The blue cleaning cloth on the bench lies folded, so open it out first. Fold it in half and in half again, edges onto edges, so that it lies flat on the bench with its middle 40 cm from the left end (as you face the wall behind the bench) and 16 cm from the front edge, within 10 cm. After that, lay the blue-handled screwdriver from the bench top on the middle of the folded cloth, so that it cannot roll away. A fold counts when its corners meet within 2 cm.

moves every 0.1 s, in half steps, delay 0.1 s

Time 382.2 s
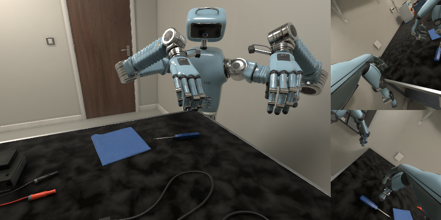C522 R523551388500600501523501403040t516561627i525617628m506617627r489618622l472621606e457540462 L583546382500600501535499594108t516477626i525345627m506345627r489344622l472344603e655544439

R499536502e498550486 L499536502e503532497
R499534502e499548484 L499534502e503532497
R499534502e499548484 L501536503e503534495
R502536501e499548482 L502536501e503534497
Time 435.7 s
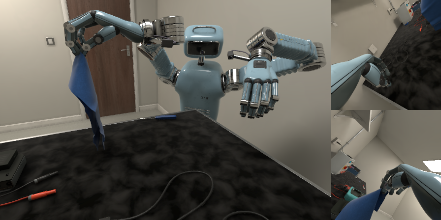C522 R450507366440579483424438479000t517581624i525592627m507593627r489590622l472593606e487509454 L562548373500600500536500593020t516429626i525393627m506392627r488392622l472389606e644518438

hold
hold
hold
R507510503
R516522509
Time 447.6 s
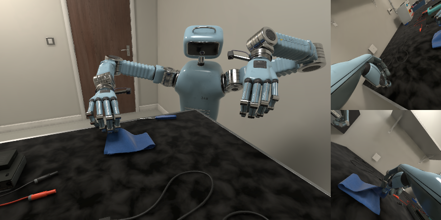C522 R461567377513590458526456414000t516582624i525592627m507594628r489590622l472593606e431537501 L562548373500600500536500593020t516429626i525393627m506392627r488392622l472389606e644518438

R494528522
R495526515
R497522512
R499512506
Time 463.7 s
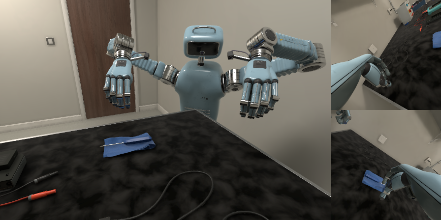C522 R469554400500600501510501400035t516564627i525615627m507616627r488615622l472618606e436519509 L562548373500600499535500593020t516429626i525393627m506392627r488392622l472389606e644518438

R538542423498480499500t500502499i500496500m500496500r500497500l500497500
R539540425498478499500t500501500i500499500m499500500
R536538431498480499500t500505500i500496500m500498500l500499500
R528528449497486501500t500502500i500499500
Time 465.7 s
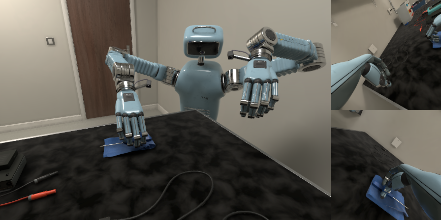C522 R480576377500600500530500405027t516567626i525611627m506611627r488612622l472615606e441525483 L562548373500600500535500593020t516429626i525393627m506392627r488392622l472389606e644518438

hold
Rt500502502i500495500m500495500r500495500l500495500
Rt500506500
Rt500506499i500495500m500495500r500495500l500495500
Ri500495500m500495500r500495500l500495500
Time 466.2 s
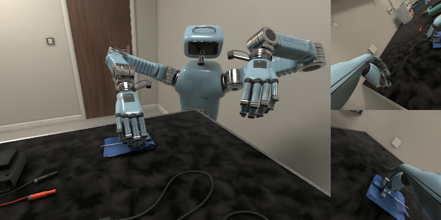C522 R480576377500600500530500405021t516570628i525607627m506608627r488608622l472611606e441525483 L562548373500600500535500593020t516429626i525393627m506392627r488392622l472389606e644518438

Ri500495500m500495500r500495500l500495500
Rt500498501i500499500m500500499r500494500l500495500
Rt500502500i499498499m500499499l500496500
Rt501510496i499491498m500493499r500493500l500493500
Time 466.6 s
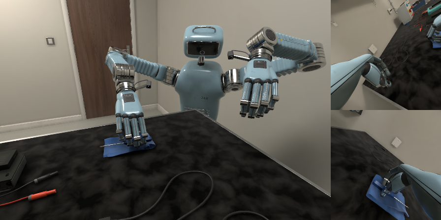C522 R480576377500600500530500405016t516572628i525604628m507604628r489602622l472605606e441525483 L562548373500600500535500593020t516429626i525393627m506392627r488392622l472389606e644518438

R499498502t501514495i499489498m500492499
R495488502r500498499
R491476505r500497499
R489472506
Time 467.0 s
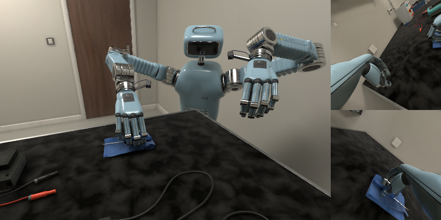C522 R480575377500600500530500405012t516574627i525602627m507601627r488599623l472599606e441525483 L562548373500600500536500593020t516429626i525393627m506392627r488392622l472389606e644518438

R489474506r500498499
R494484504
hold
R500498500
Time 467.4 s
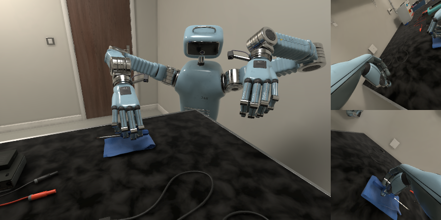C522 R478570378500600500530500405011t516574627i525602628m507601627r488599623l472598606e440524485 L562548373500600500536500593020t516429626i525393627m506392627r488392622l472389606e644518438

hold
R499500502
R499508502
R497516503
R498520504
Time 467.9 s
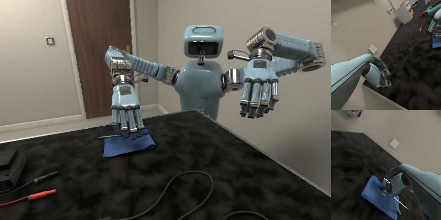C522 R478571378500600500530500405011t516574627i525602628m507601627r488599622l472598606e440524485 L562548373500600500536500593020t516429626i525393627m506392627r488392622l472389606e644518438

R503518503
R509508504
R513502506
R513498506
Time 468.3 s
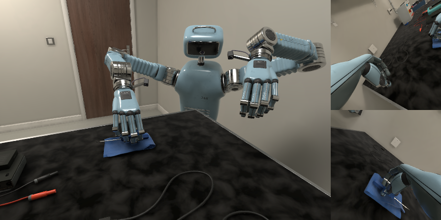C522 R478575379501600500530500405011t516574627i525602628m507601627r488599622l472598606e440525485 L562548373500600500536500593020t516429626i525393627m506392627r488392622l472389606e644518438

R512500503
R508500502
hold
hold
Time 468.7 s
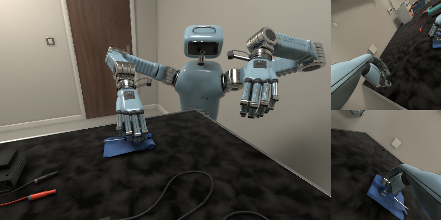C522 R481575380500600500530500405011t516574627i525602628m507601627r488599622l472598606e440525485 L562548373500600500535500593020t516429626i525393627m506392627r488392622l472389606e644518438

hold
R494494499
R487488499
R484492497
R485500495
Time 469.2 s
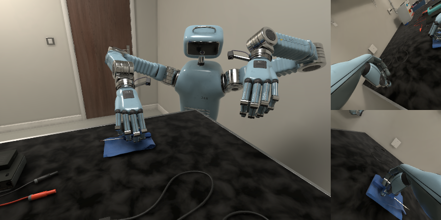C522 R479573379500600500530500405011t516574627i525602628m507601627r488599622l472598606e440525485 L562548373500600500536500593020t516429626i525393627m506392627r488392622l472389606e644518438

R491510496e502500496
R498512499
R505508503
R509502504
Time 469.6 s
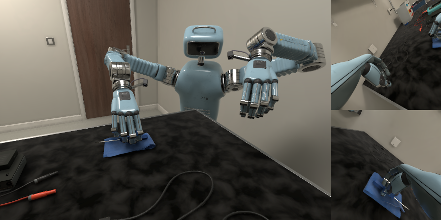C522 R477575378501600500530500405011t516574627i525602628m507601627r488599622l472598606e440525485 L562548373500600500536500593020t516429626i525393627m506392627r488392622l472389606e644518438

R511498505
R513498506
R511500505
R510500502
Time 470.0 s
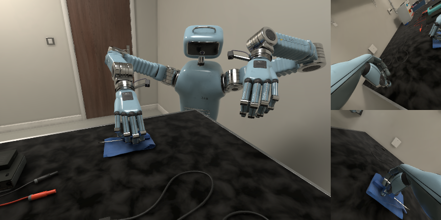C522 R479575379500600500530500405011t516574627i525602628m507601627r488599622l472598606e440525485 L562548373500600500536500593020t516429626i525393627m506392627r488392622l472389606e644518438

hold
R504498502
hold
hold
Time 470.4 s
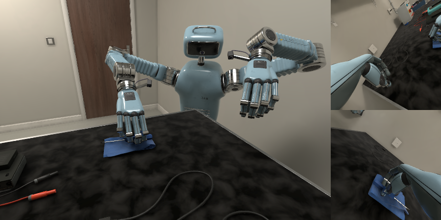C522 R481575380500600500530500405011t516574627i525602628m507601627r488599622l472598606e440524485 L562548373500600500535500593020t516429626i525393627m506392627r488392622l472389606e644518438

R499486497
R502474490
R511470472
R518474451
